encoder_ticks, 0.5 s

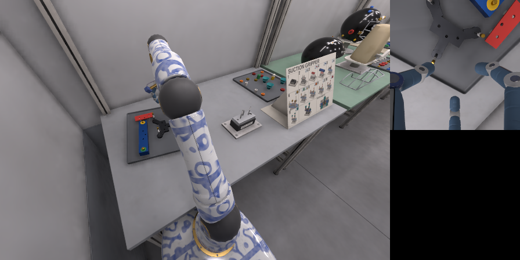R joints -4 31 -19 64 10 83 -7, 593 -65 128, 5 0 -100, 99 -10 5, 70, tips 0 -43 147, 37 21 146, -37 21 147. Torso joints 412. Base. Head -30 47. Camera 9 111 556, 59 -34 -73, -50 -87 0
2001,2397,1832,2781,2162,2997,1964,70,0,-43,147,37,21,146,-37,21,147,412,0,0,2048,1706,2582

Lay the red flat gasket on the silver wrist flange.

1943,2497,1851,2641,2176,3002,2082,70,0,-42,146,37,22,147,-37,22,147,412,0,0,2048,1706,2582
